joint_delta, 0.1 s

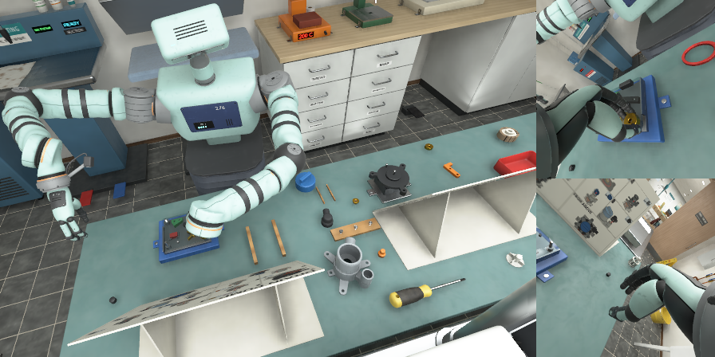R joints 119 100 -95 116 -109 67 -163, 528 -318 154, 0 0 -100, 99 17 0, 35, tips 12 16 105, 18 63 105, 3 63 106. L joints 95 23 -54 59 151 -119 -40, 525 -34 58, 0 0 -100, 75 67 0, 19, tips 14 -21 105, 20 -51 105, 3 -53 105. Torso joints 155. Base. Camera 973 164 738, -67 0 -74, 9 99 -8

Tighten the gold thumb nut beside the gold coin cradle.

R500500500500500500500499t500500500i500500500m500500500 L501498500497500500499502t500501500i499498500m500498500 B500500500
